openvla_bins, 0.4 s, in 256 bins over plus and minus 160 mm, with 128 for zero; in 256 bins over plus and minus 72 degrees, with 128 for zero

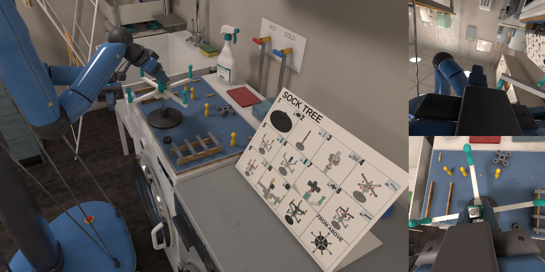R -153 -210 1124, 46 37 81, 66 47 -59, 26. L -328 -108 1094, 28 59 -76, 96 -17 22, 0. Base. Camera 1570, 0 -79 -62

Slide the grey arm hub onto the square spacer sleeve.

123 131 124 128 128 128 109 128 128 128 128 128 128 0 128 128 128
